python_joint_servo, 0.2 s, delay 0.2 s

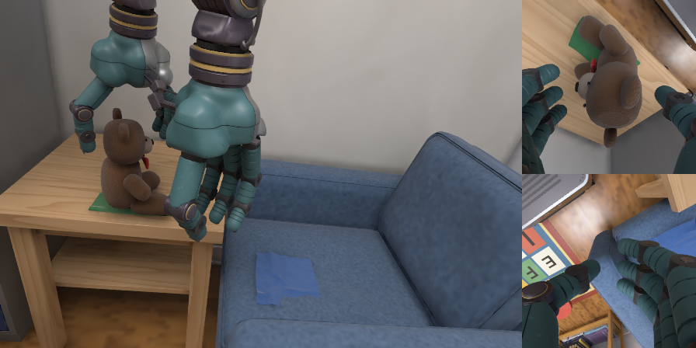R joints -51 60 -15 103 -4 30 -15, 504 239 789, 1 0 -100, 49 87 0, 26, tips 0 -29 232, 37 26 235, 0 26 234, -37 26 235. L joints 2 24 -41 140 -51 13 50, 300 503 804, -11 13 -99, -77 -63 0, 150, tips 0 90 232, 37 -87 235, 0 -88 234, -37 -87 234. Torso joints 51. Camera 517 -210 1128, 12 87 -47, 99 -5 15
right.servo_j([-0.882, 1.053, -0.257, 1.802, -0.065, 0.528, -0.267])
right.gripper.move(0.026)
right.move_thumb(0.000, -0.029, 0.232)
right.move_index(0.037, 0.026, 0.235)
right.move_middle(0.000, 0.026, 0.234)
right.move_ring(-0.037, 0.026, 0.235)
left.servo_j([0.040, 0.418, -0.716, 2.438, -0.887, 0.233, 0.879])
left.gripper.move(0.150)
left.move_thumb(0.000, 0.090, 0.232)
left.move_index(0.037, -0.087, 0.235)
left.move_middle(0.000, -0.088, 0.234)
left.move_ring(-0.037, -0.087, 0.234)
torso.move(0.051)

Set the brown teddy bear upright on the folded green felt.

right.servo_j([-0.892, 1.056, -0.269, 1.802, -0.041, 0.527, -0.287])
right.move_middle(0.000, 0.025, 0.235)
right.move_ring(-0.037, 0.025, 0.235)
left.servo_j([0.021, 0.236, -0.656, 2.439, -0.834, 0.431, 0.811])
left.move_index(0.037, -0.088, 0.235)
left.move_ring(-0.037, -0.088, 0.234)
